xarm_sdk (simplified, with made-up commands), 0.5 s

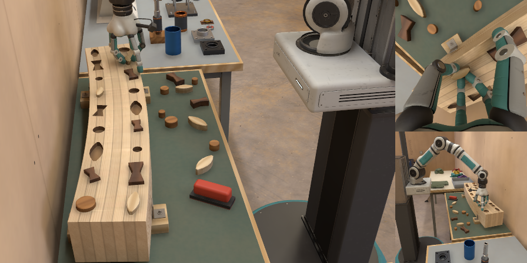R 587 -287 162, 0 0 -100, 100 9 0, 19, tips 0 -18 146, 89 -29 145, 10 14 146, -10 14 146, -89 -29 146. Base. Camera 580 1144 826, -13 -82 -56, -99 15 0
arm.set_servo_cartesian([587.3, -286.5, 161.6, -179.8, -0.1, 95.1])
arm.set_gripper_position(102)
arm.move_thumb(0.0, -18.4, 146.4)
arm.move_index(89.4, -29.0, 144.8)
arm.move_middle(9.5, 14.0, 146.3)
arm.move_ring(-10.0, 13.8, 146.3)
arm.move_little(-89.0, -29.0, 145.5)
base.move(0.0, 0.0, 0.0)

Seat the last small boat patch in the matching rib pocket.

arm.set_servo_cartesian([586.6, -287.2, 177.9, -179.7, -0.1, 95.1])
arm.set_gripper_position(196)
arm.move_thumb(0.0, -26.4, 146.4)
arm.move_index(106.0, -34.2, 134.9)
arm.move_middle(15.0, 21.0, 146.3)
arm.move_ring(-15.2, 21.1, 146.3)
arm.move_little(-104.7, -34.2, 135.7)
